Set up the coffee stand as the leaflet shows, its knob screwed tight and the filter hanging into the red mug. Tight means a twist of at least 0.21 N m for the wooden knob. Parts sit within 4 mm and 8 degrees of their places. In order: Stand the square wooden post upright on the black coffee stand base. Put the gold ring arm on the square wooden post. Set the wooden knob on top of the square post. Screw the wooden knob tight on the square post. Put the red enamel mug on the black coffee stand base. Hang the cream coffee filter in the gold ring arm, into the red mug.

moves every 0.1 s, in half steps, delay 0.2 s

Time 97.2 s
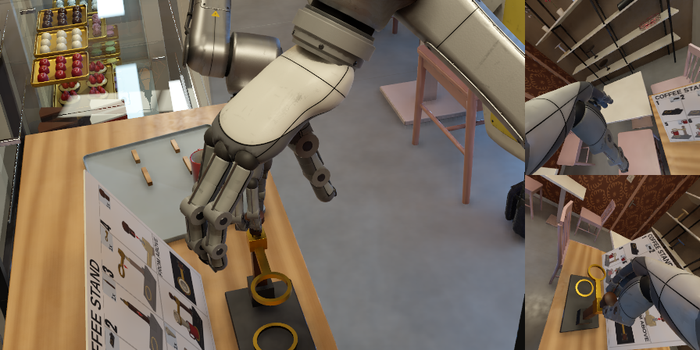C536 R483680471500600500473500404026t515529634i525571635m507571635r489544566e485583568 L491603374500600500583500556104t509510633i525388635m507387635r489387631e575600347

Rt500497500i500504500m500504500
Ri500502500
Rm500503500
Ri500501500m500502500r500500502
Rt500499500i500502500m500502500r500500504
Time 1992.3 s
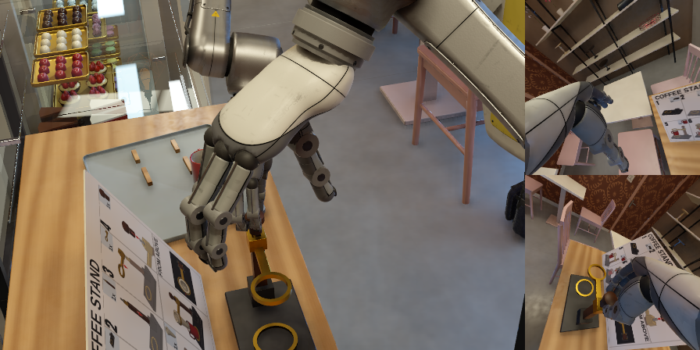C536 R483680471500600500473500404023t515531634i526570635m507570635r489543569e485583568 L491603375500600500583500556104t509510633i525388635m507387635r489387631e575600347

Rt501514496r500500497
Rt501515496i499493499m499492498r500501497
Rt500508498i500497499m500496499r500500499
Rt500499500i500500499m500500499r500500502
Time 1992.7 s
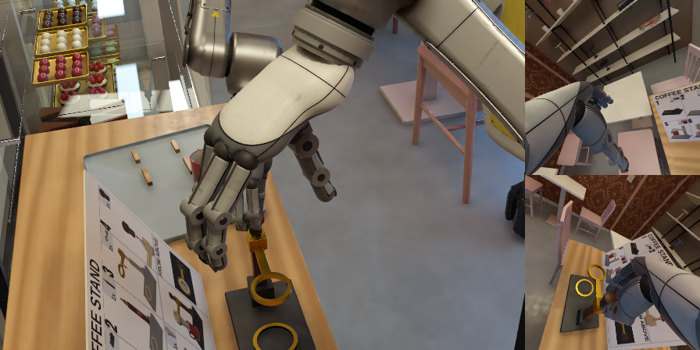C536 R483680471500600500473500404022t515531634i525570635m507570635r489543564e485583568 L491603375500600500583500556104t509510633i525388635m507387635r489387631e575600347

Ri500501500m500501500
Ri500501500m500501500
Rt500500499i500502500m500501500
Rt500499500i500502500m500502500
Rt500497500i500503500m500504500
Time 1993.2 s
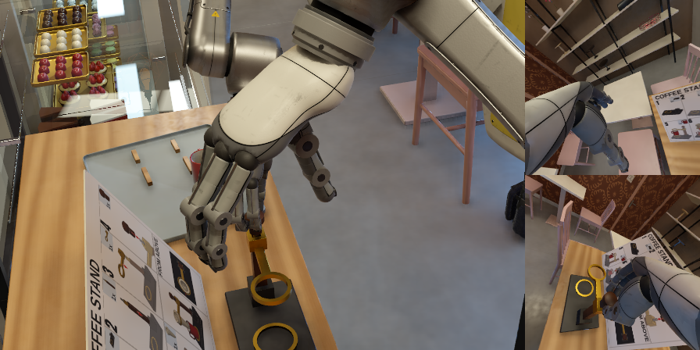C536 R483680471500600500473500404027t515529633i526572635m507572635r489543566e485583568 L491603374500600500583500556104t509510633i525388635m507387635r489387631e575600347

hold
Rr500500501
Rt500498500i500502500m500502500r500500503
Rr500500504
hold
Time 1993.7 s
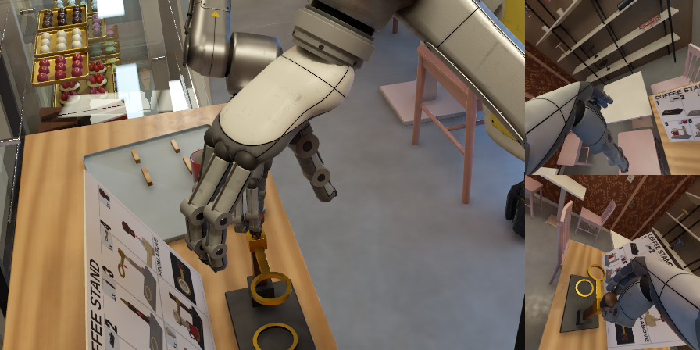C536 R483680471500600500473500404033t515526634i526574635m507575635r489543567e485583568 L491603374500600500583500556104t509510633i525388635m507387635r489387631e575600347

Ri500501501r500500502
hold
Rt500502500i500499500m500497500
Rt501504501i500495500m500496501
Ri500495500m500496501
Rt501503500i500496500m500495500
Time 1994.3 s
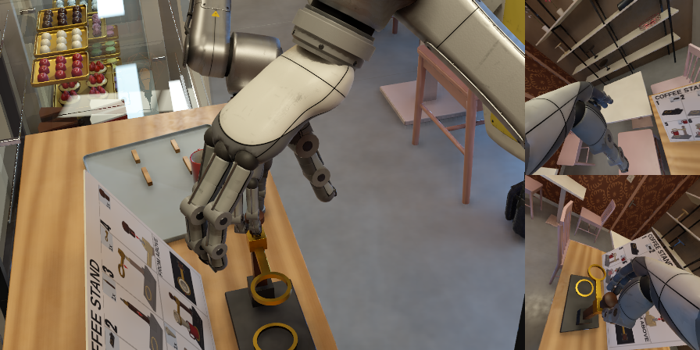C536 R483680471500600500473500404035t514525634i526576635m507576635r489543571e485583568 L491603374500600500583500556104t509510633i525388635m507387635r489387631e575600347

Rt500502500i500499500m500499500
Rt501507498i500497499m500497498
Rt501515496i499493498m500493497r500500497
Rt501514496i499494498
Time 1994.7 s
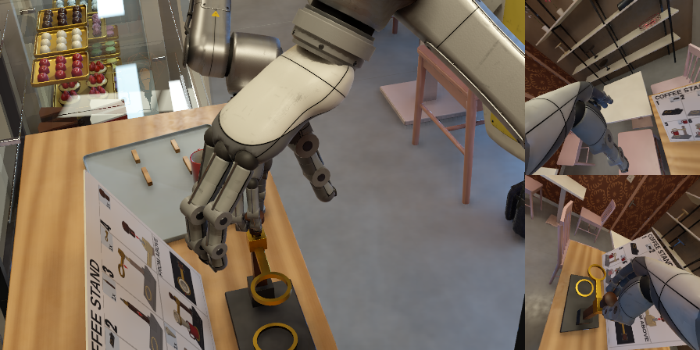C536 R483680471500600500473500404024t515530634i526570635m507571635r489543571e485583568 L491603375500600500583500556104t509510633i525388635m507387635r489387631e575600347

Rt501514496i499494498r500500497
Rt501515496i499493499m499493498r500500497
Rt501516495i499493498m499492497r500500497
Rt501517495i499492498r500500497
Rt501517495m500492497r500501497
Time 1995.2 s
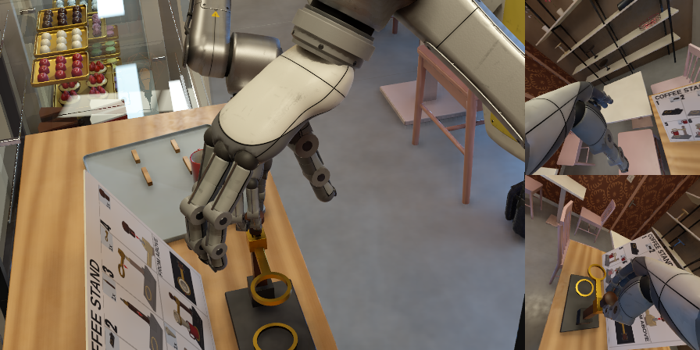C536 R483680471500600500473500404022t515531634i526569635m507570635r489543567e485583568 L491603375500600500583500556104t509510633i525388635m507387635r489387631e575600347

Rt500509498i499496499m500496499r500500499
Rt500499500i500500501m500500501r500500502
Ri500501500m500501500
Ri500501500
Rt500500499m500501500
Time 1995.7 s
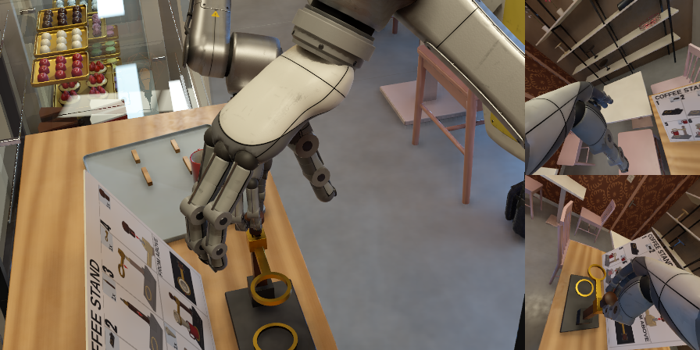C536 R483680471500600500473500404024t515530634i526570636m506570635r490544565e485583568 L491603375500600500583500556104t509510633i525388635m507387635r489387631e575600347

Rt500499500i500502500m500502500
Rt499496500i500504500m500505500
hold
Ri500503500r500500501
Rt500499500i500502500r500500503
Ri500502500m500501500r500500504
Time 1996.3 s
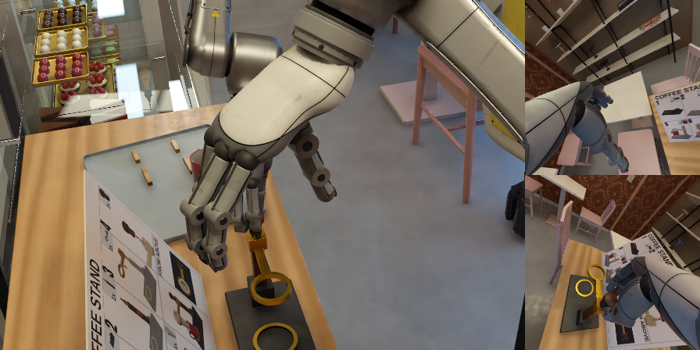C536 R483680471500600500473500404032t515526634i526574635m506575635r489544566e485583568 L491603374500600500583500556104t509510633i525388635m507387635r489387631e575600347

hold
Rr500500502
hold
Rt500503500i500497500m501497500r500500501
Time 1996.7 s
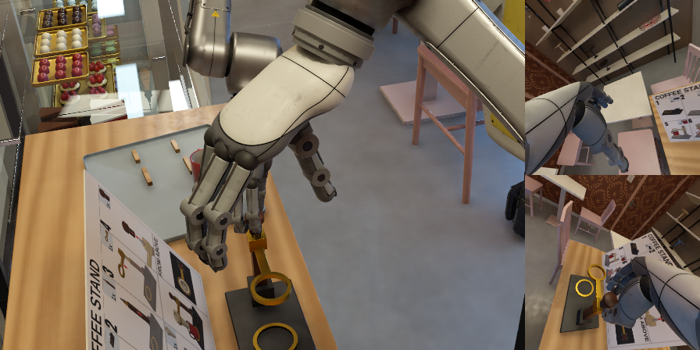C536 R483680471500600500473500404035t514525634i526576635m506576635r489544571e485583568 L491603374500600500583500556104t509510633i525388635m507387635r489387631e575600347

Rt501504500i500495500m501495500
hold
Rt500503500i500495500m500495500
Rt500503500
Rt500498500i499500500m499500500
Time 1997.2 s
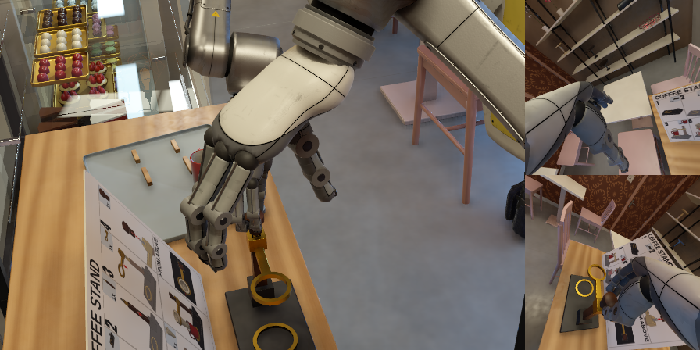C536 R483680471500600500473500404027t515529634i526572635m507572635r489544571e485583568 L491603375500600500583500556104t509510633i525388635m507387635r489387631e575600347

Rt500505499i499498499m499498499r500500499
Rt501512497i499495498m500495498r500500497
Rt501517496i499492498m500492497
Rt501514496r500500497
Rt501515496i499492498m500492497r500500497
Rt501515496r500500497
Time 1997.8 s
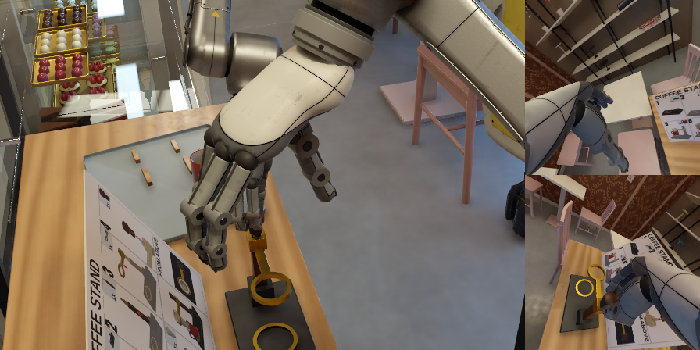C536 R483680471500600500473500404022t515531634i525569635m507570635r489544568e485583568 L491603375500600500583500556104t509510633i525388635m507387635r489387631e575600347

Rt501515496r500500497
Rt501515496r500501497
Rt501514496r500501497
Rt500507498i500496499m500496499r500500499
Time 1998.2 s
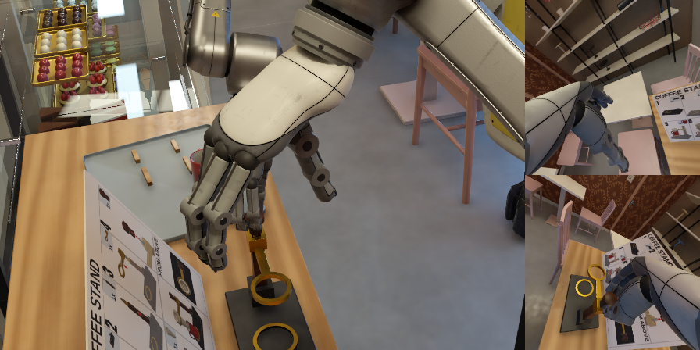C536 R483680471500600500473500404022t515531634i525569635m507569635r489544564e485583568 L491603374500600500583500556104t509510633i525388635m507387635r489387631e575600347

Rt500501500i500500501m500499500r500499502
Rt500499500i500501500m500501500
hold
Rt500499500i500501500m500501500
Ri500502500m500501500
Rt499496500i500504500m500505500
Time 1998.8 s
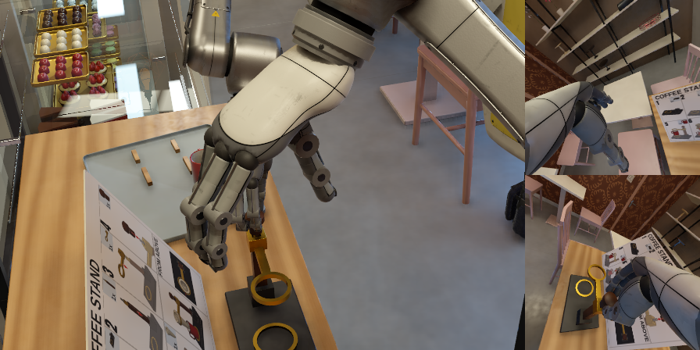C536 R483680471500600500473500404026t515528634i525571635m507571635r489544565e485583568 L491603374500600500583500556104t509510633i525388635m507387635r489387631e575600347

hold
Rt500498500i500503500r500500501
Ri500502500r500500503
Ri500502500m500501500r500500505
Rt500499500
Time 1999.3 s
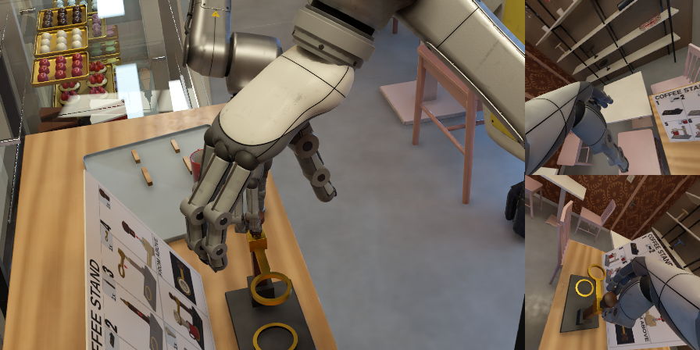C536 R483680471500600500473500404034t514525634i525575635m507576635r489543566e485583568 L491603374500600500583500556104t509510633i525388635m507387635r489387631e575600347

Rr500500503
hold
Rt500503500i500497500m500497500r500500501
Rt501504500i500495500m500495500
hold
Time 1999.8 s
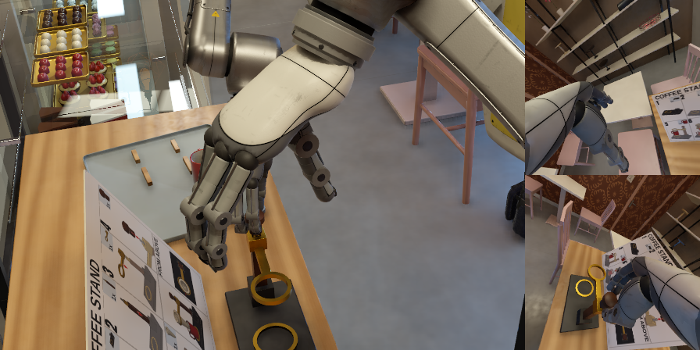C536 R483680471500600500473500404035t514525634i525576635m507576635r489543571e485583568 L491603374500600500583500556104t509510633i525388635m507387635r489387631e575600347

Rt501503500i500495500m500495500
Rt500503500
hold
Rt500507499i500497499m499497499r500500499
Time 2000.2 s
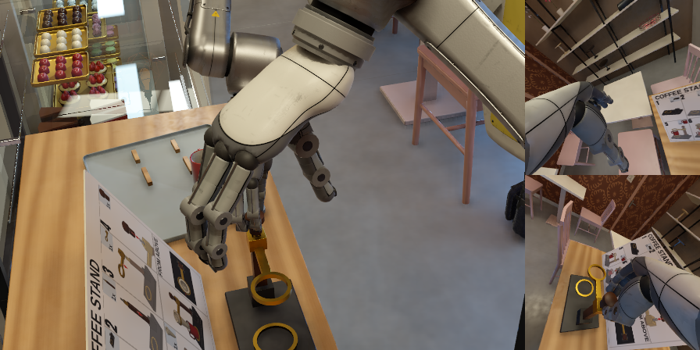C536 R483680471500600500473500404025t515529634i526570636m507570635r489543571e485583568 L491603374500600500583500556104t509510633i525388635m507387635r489387631e575600347

Rt501516496i499493498m499493497r500500497
Rt502522493i498490497m499490496
Rt501520493r500500497
Rt501520494i498489497m500490496r500500497
Rt501510498i500494499m500495499r500500499
Rt500499500i501500500m500501500r500500502
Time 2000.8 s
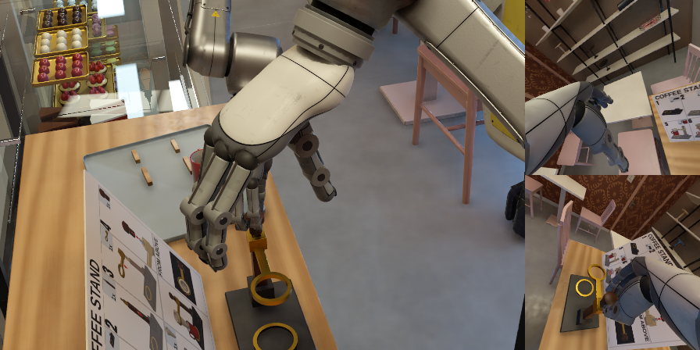C536 R483680471500600500473500404022t515531634i525569635m506569635r489544567e485583568 L491603375500600500583500556104t509510633i525388635m507387635r489387631e575600347

Ri500501500r500500502
Rm500501500
Rt500500499i499501500m500501500
Rt500499500i500502500m500502500
Rt499496500i500505500m500505500
hold
Ri500504500r500500501
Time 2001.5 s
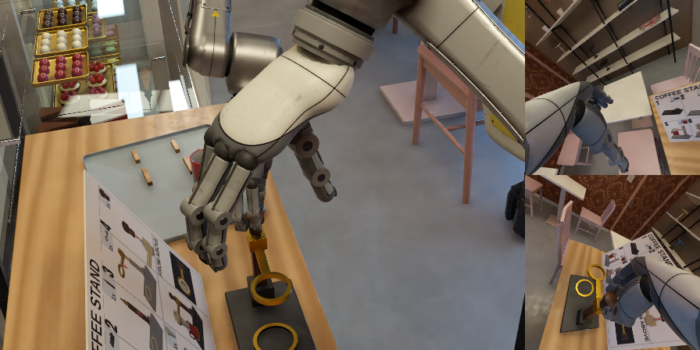C536 R483680471500600500473500404027t515528634i525571635m506572635r489544568e485583568 L491603374500600500583500556104t509510633i525388635m507387635r489387631e575600347

Rm500502500r500500502
hold
Rr500500502
hold
hold
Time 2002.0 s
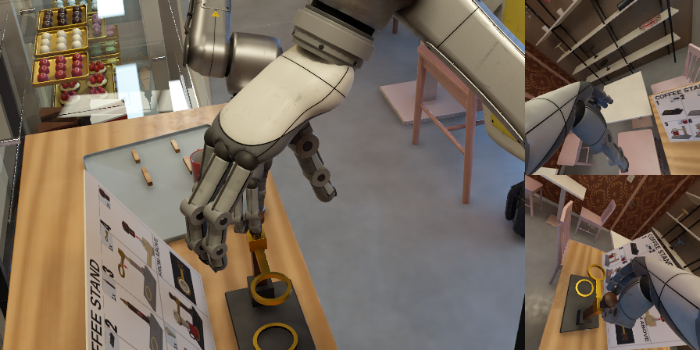C536 R483680471500600500473500404035t514525634i526576635m506577635r489543571e485583568 L491603374500600500583500556104t509510633i525388635m507387635r489387631e575600347

Rt500503500i500496500m501497500
Rt501504500i500495500m501495500
Ri500495500m500495500
Rt500503501i500496500m500495500
Rt500503501i500497500
Rt501504500
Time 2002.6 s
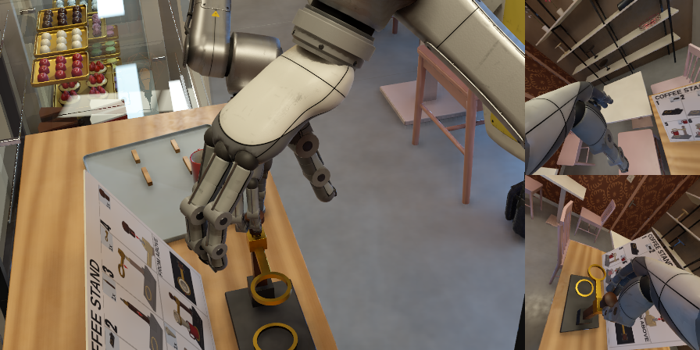C536 R483680471500600500473500404028t515528634i526572636m507572635r489543571e485583568 L491603374500600500583500556104t509510633i525388635m507387635r489387631e575600347

Rt501507498i499496499m500497499r500500499
Rt501515495i499492497m499493497r500500497
Rt501516495m499492497
Rt501516496i499491498m499491497r500500497
Rt501511497i499493498m500494498r500500497
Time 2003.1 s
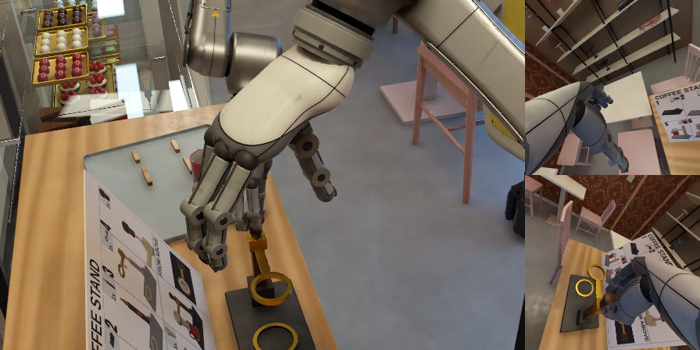C536 R483680471500600500473500404023t515530634i525569635m507570635r489544570e485583568 L491603375500600500583500556104t509510633i525388635m507387635r489387631e575600347

Rt500506499i499497499m500497499r500500499
Rt500501500i500500499m500501500r500500502
Rt500500499i500501500r500500502
Rt500500499i500501500m500501500
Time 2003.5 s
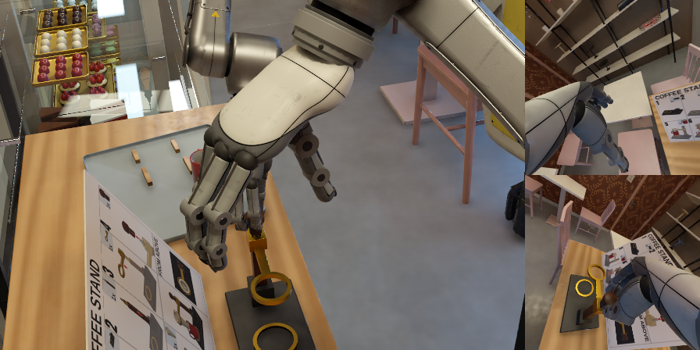C536 R483680471500600500473500404024t515529634i526569635m506570635r489543568e485583568 L491603374500600500583500556104t509510633i525388635m507387635r489387631e575600347

Rt500499500i500501500m500501500
Rt500499500i500501500m500502500
Rt499496500i500504500m500505500
Rm500504500
Rt500498500i500504500m500503500r500500501
Ri500503500m500502500r500500502
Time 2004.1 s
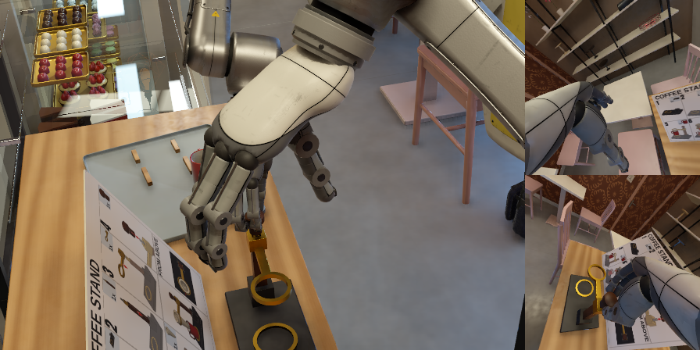C536 R483680471500600500473500404029t515527634i526571635m506573635r489543569e485583568 L491603374500600500583500556104t509510633i525388635m507387635r489387631e575600347

hold
Rr500500502
Rt500499500
hold
Rt500503500i500497500m501497500
Ri500496500m501495500
Ri500496500
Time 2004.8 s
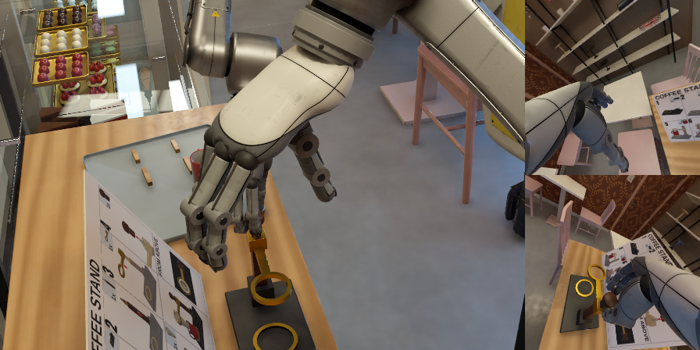C536 R483680471500600500473500404036t514525634i526576635m506577635r489543571e485583568 L491603374500600500583500556104t509510633i525388635m507387635r489387631e575600347

Rt500503500i500496500m500495500
Ri500496500
Rt500503500
Ri499500500
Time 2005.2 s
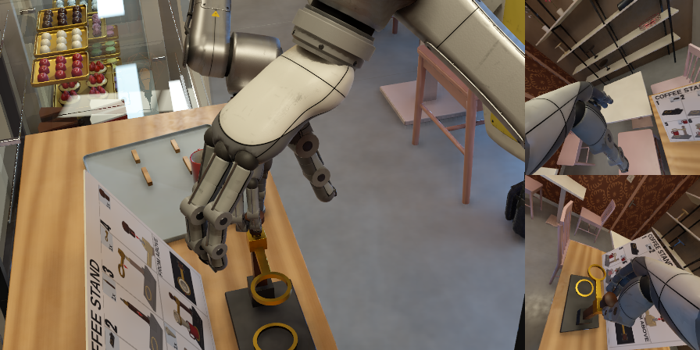C536 R483680471500600500473500404026t515529634i526571635m507571635r489543571e485583568 L491603374500600500583500556104t509510633i525388635m507387635r489387631e575600347

Rt500509498i499497499m499495498r500500498
Rt501515496i499494498m499492497r500500497
Rt501516496i499493498r500500497
Rt501517496i499492498m500491497r500500497
Rt500508498i499496499m500495498r500500499
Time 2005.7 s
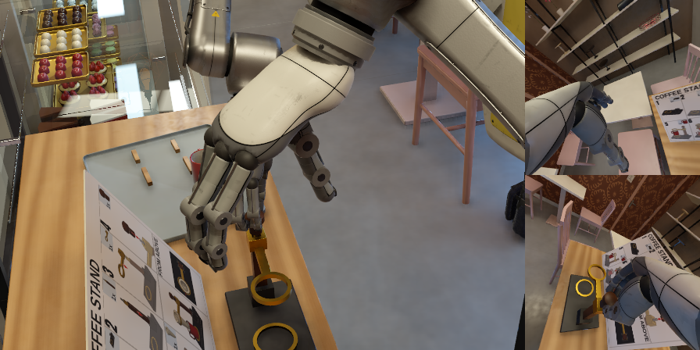C536 R483680471500600500473500404022t515531634i525569635m506569635r489544568e485583568 L491603375500600500583500556104t509510633i525388635m507387635r489387631e575600347

Rt500499500i500501500m500501500r500500502
Rr500500502
Rt500499500i500501500m500501500
Rt500499500i500501500m500501500
Rt500499500i500502500m500502500
Rt499496500i500504500m500504500
hold
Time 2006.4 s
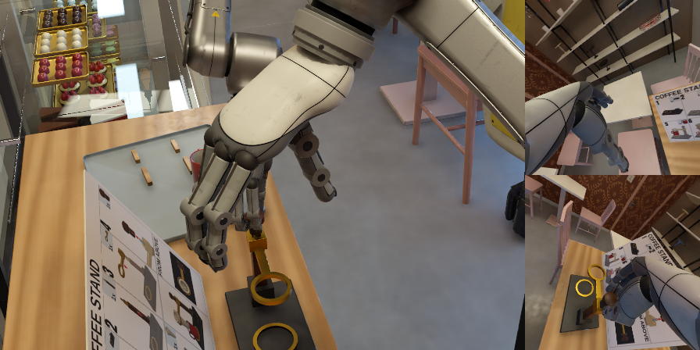C536 R483680471500600500473500404027t515528634i525571635m506571635r489543569e485583568 L491603374500600500583500556104t509510633i525388635m507387635r489387631e575600347

Rt500498500i500503500m500504500r500500501
Ri500502500
Rr500500502
Ri500501500
Rt500499500
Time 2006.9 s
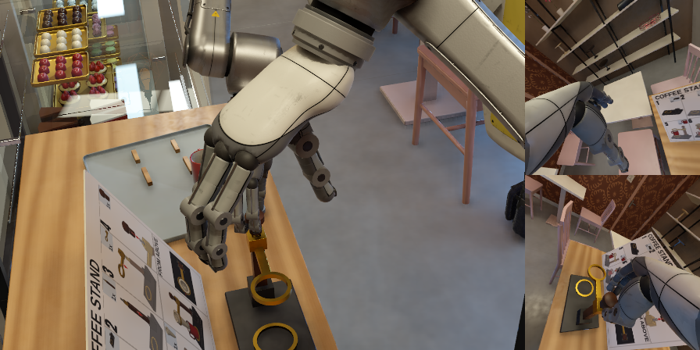C536 R483680471500600500473500404035t514526634i525576635m506576635r489543571e485583568 L491603374500600500583500556104t509510633i525388635m507387635r489387631e575600347

hold
Rt500503500i500498500m500496500
Rt501504500i500496500m500495500
Rm500495500
Rt501503500i500496500m500495500
Rt500503500i500496500
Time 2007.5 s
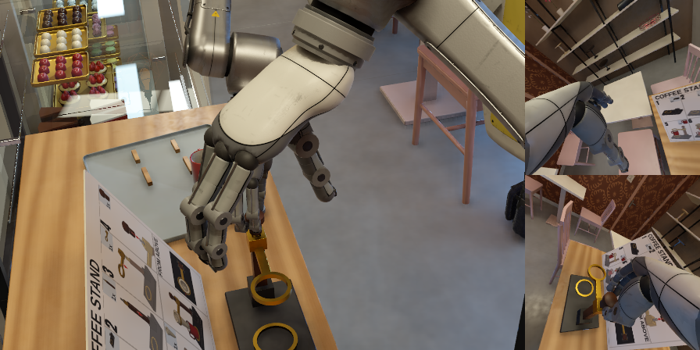C536 R483680471500600500473500404029t515528634i526573635m506573635r489543571e485583568 L491603374500600500583500556104t509510633i525388635m507387635r489387631e575600347

Rt500499500i500499500m501500500
Rt500506499i500499500m500497499r500500499
Rt501512497i499496499m500494497r500500497
Rt501517495i499494498m499492496
Rt501516496m500492497r500500497
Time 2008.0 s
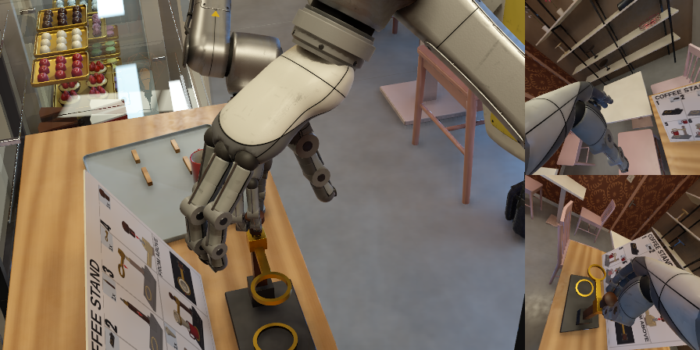C536 R483680471500600500473500404024t515530634i525570635m507570635r489544570e485583568 L491603374500600500583500556104t509510633i525388635m507387635r489387631e575600347

Rt501516496i499493498m500491497r500500497
Rt501515496r500500497
Rt501515496r500500497
Rt501515496r500501497
Rt501514496i499494498m500492497r500501497
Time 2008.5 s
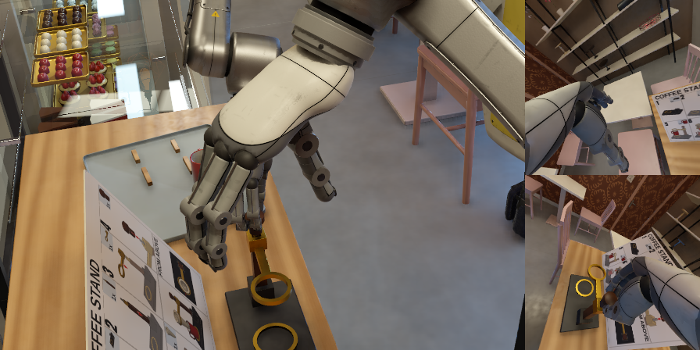C536 R483680471500600500473500404022t515531634i525569635m507569635r489544566e485583568 L491603375500600500583500556104t509510633i525388635m507387635r489387631e575600347

Rt500507499i500497500m500496499r500500499
Rt500501500i500500501m500499500r500499502
Rt500499500i500501500m500501500
hold
Rt500500499i500501499m500501499
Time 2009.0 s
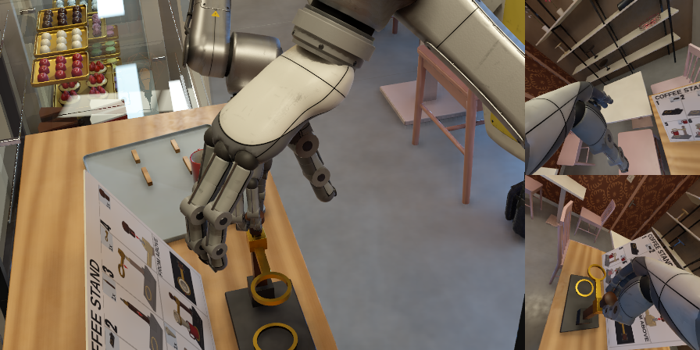C536 R483680471500600500473500404024t515530634i526570636m507570636r489544564e485583568 L491603375500600500583500556104t509510633i525388635m507387635r489387631e575600347

Rt500499500i500502500m500501500
Rt499496500i500504500m500505500
hold
Rm500504500r500500501
Rt500499500i500502500m500502500r500500503
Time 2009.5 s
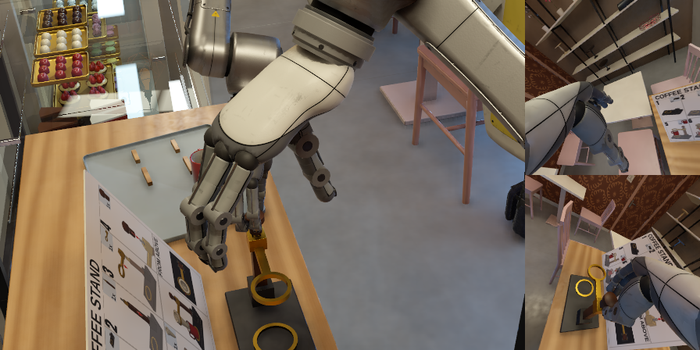C536 R483680471500600500473500404032t515526634i525574635m507575635r489543565e485583568 L491603374500600500583500556104t509510633i525388635m507387635r489387631e575600347

Rr500500504
Rr500500504
Rr500500503
Ri500501500
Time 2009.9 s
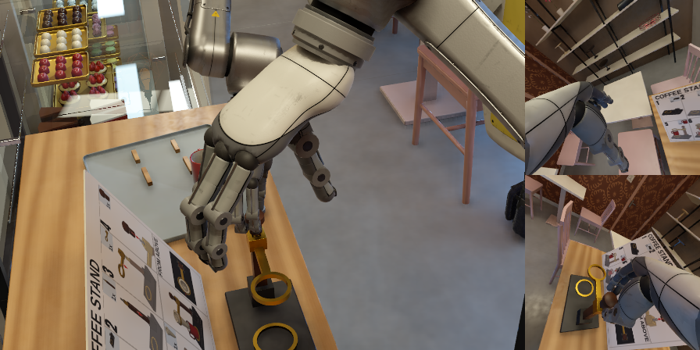C536 R483680471500600500473500404035t514525634i526576635m507576635r489543569e485583568 L491603374500600500583500556104t509510633i525388635m507387635r489387631e575600347

Rt500503500i500498500m500497500r500500501
Rt501504500i500497500m500495500
Rt501504500m500495500
Rt501504500i500497500m500495500
Ri500497500
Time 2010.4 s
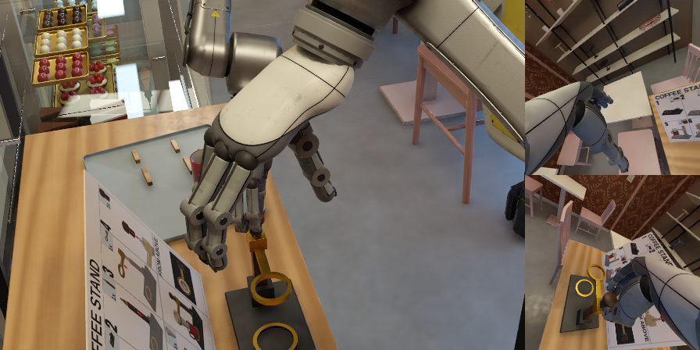C536 R483680471500600500473500404030t515528634i526574635m507573635r489543571e485583568 L491603374500600500583500556104t509510633i525388635m507387635r489387631e575600347

Rt500499500i500497500
Rt500501500i500501501m500499500
Rt501509498i500498499m500495498r500500499
Rt502519495i499494498m499491496r500500497
Rt502524492i499490497m499488495
Rt502523493r500500497
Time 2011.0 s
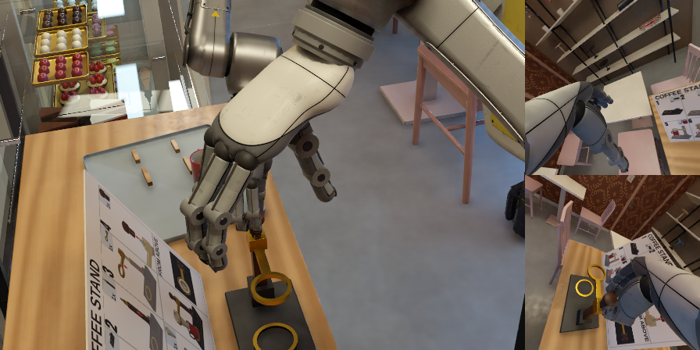C536 R483680471500600500473500404024t515530634i526570635m507570635r489543570e485583568 L491603374500600500583500556104t509510633i525388635m507387635r489387631e575600347

Rt501511497i499496499m500494498r500500499
Rt500499500i500501500m501500500r500500502
Rt500499500m500501500
Rt500499500i500501500m500501500
Rt500499500i500501500m500501500
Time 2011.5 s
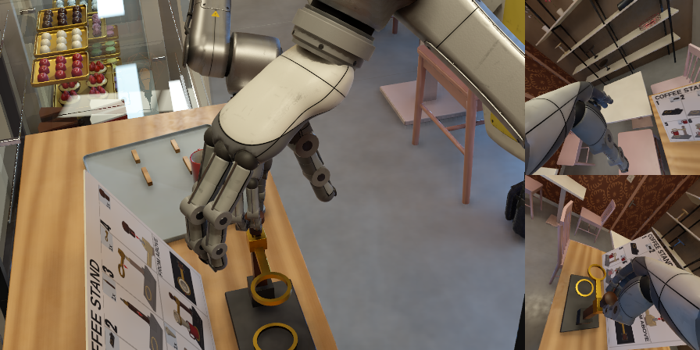C536 R483680471500600500473500404024t515530634i526570635m507570635r489543569e485583568 L491603374500600500583500556104t509510633i525388635m507387635r489387631e575600347

Rt500499500i500502500m500502500
Rt499497500i500504500m500504500
Ri500502500
Ri500501500m500503500
Ri500501500m500502500r500500501
Rt500499500i500502501m500502500
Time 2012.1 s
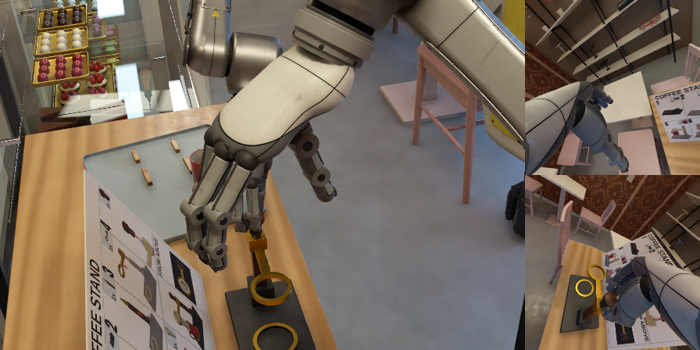C536 R483680471500600500473500404032t515526634i526574635m507575635r489543570e485583568 L491603374500600500583500556104t509510633i525388635m507387635r489387631e575600347

Rr500500501
Rt500499500
Ri500501500
Rt500503500i500496500m500496500
Rt501504500i500494500m500495500
Rm500495500
Rt501504500i500496500m500495500
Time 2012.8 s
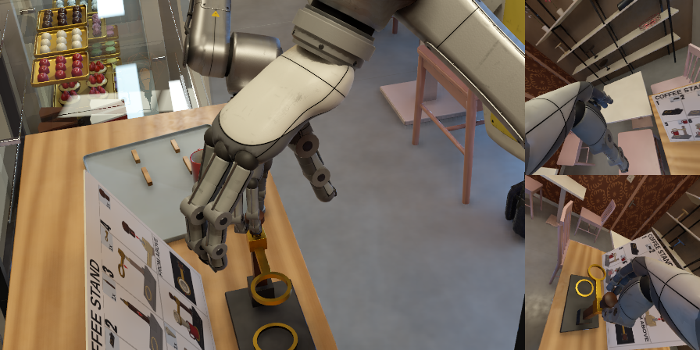C536 R483680471500600500473500404030t515527634i526573636m507574635r489543571e485583568 L491603374500600500583500556104t509510633i525388635m507387635r489387631e575600347

hold
Ri500497499m500499499
Rt501511497i499493498m500495498r500500498
Rt502520494i498490497m500491496r500500497
Rt502520494i498490497r500500497
Rt501514496i499492498m500493498r500500497
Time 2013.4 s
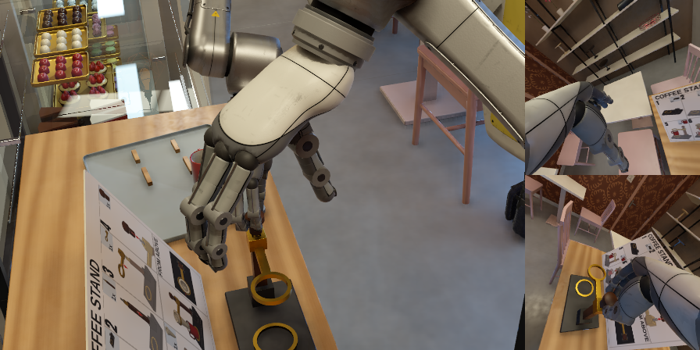C536 R483680471500600500473500404022t515531634i526569635m507569635r489543569e485583568 L491603374500600500583500556104t509510633i525388635m507387635r489387631e575600347

Rt501513497r500500497
Rt501512497m499494498r500500497
Rt501512497i499493498r500501497
Rt500506498i499497499m500497499r500500499
Rt500501500i500501500m501500500r500500502
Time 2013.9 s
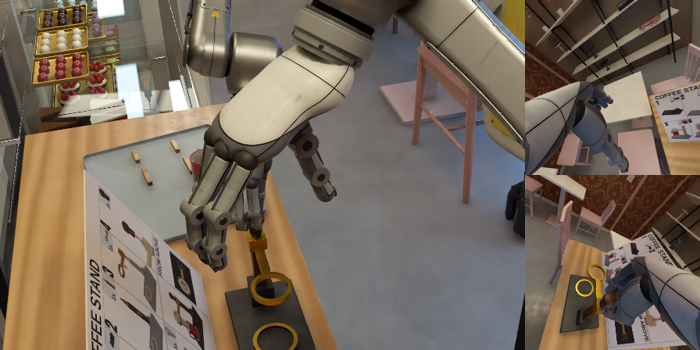C536 R483680471500600500473500404022t515530634i526568635m507569635r489543565e485583568 L491603374500600500583500556104t509510633i525388635m507387635r489387631e575600347

Rt500499500m501501500
Ri500501500m500501500
Ri500501500m500501500
Rt500499500i500501500m500501500
Rt499495500i500505500m500506500
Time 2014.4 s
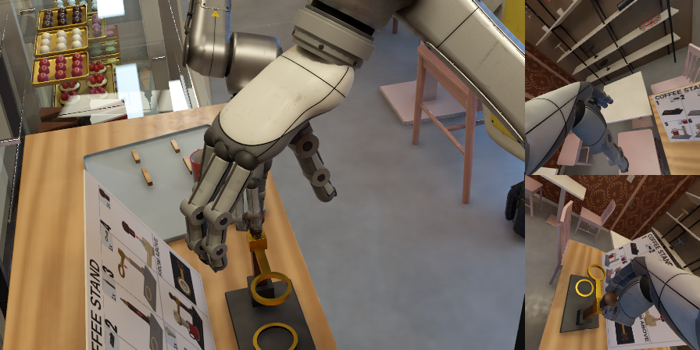C536 R483680471500600500473500404026t515528634i526570636m507571635r489544566e485583568 L491603374500600500583500556104t509510633i525388635m507387635r489387631e575600347

Rt499494500i500506500m500506500r500500502
Rt499496500r500500504
Rt500499500
Rt500501500
Rr500500501
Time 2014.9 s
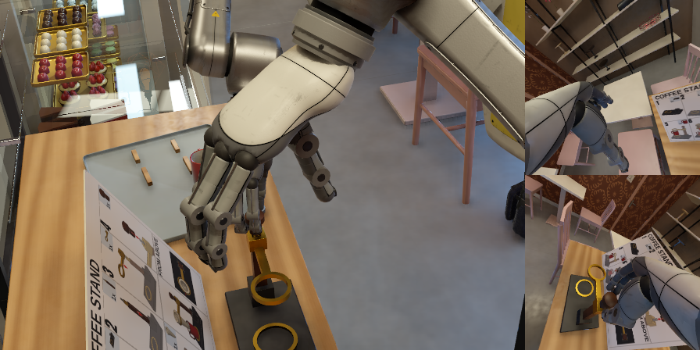C536 R483680471500600500473500404037t514523634i526576636m507577635r489544570e485583568 L491603374500600500583500556104t509510633i525388635m507387635r489387631e575600347

Rr500500501
hold
Rt500503500i499496500m500496500
Rt501505500i499494500m500495500
Rm500495500
Rt501504500i500495500m500495500
Rt501503500
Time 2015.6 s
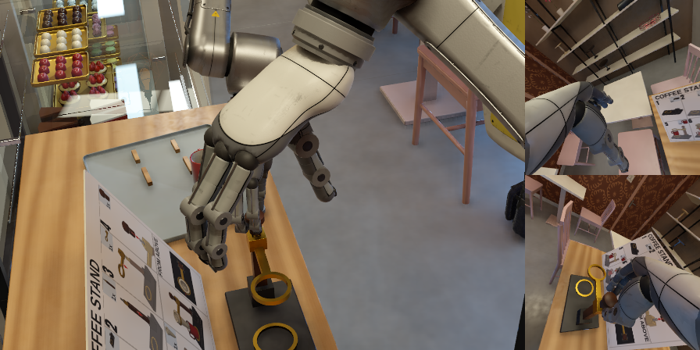C536 R483680471500600500473500404029t515528634i525572636m507573635r489544571e485583568 L491603374500600500583500556104t509510633i525388635m507387635r489387631e575600347

Ri500498499m500499499
Rt501512497i499494498m499495498r500500498
Rt502520494i499490497m499491496r500500497
Rt502521493r500500497
Rt502521494i499489497m500490497r500500497
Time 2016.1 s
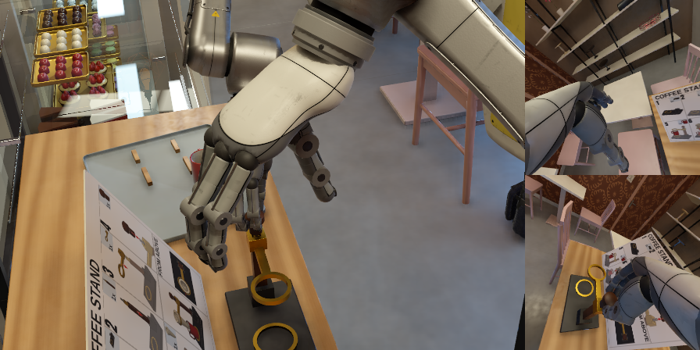C536 R483680471500600500473500404023t515530634i525569635m507570635r489544570e485583568 L491603374500600500583500556104t509510633i525388635m507387635r489387631e575600347

Rt501520494i498489497m500491497r500500497
Rt501519494r500500497
Rt501517495i498491497m500493497r500500497
Rt500509498i499495499m500496499r500500499
Rt500501500i501500500m500499500r500500502
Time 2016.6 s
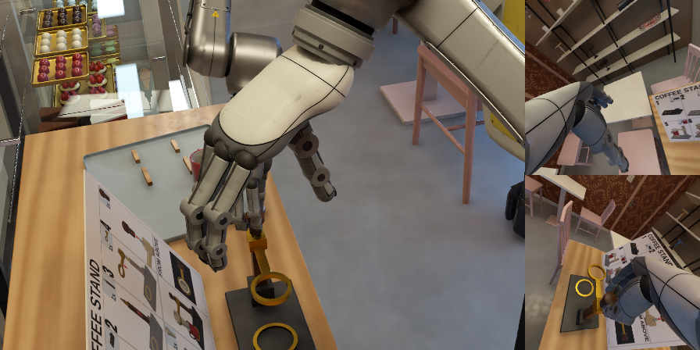C536 R483680471500600500473500404022t515531634i526568635m507569635r489544565e485583568 L491603374500600500583500556104t509510633i525388635m507387635r489387631e575600347

Rt500499500i500501500m500501500
Ri500501500
Ri500501500m500501500
Rt500500499i500501500m500501500
Rt499496500i500505500m500506500
Rt499494500i500506500m500507500r500500502
Rt499495500m500505500r500500503
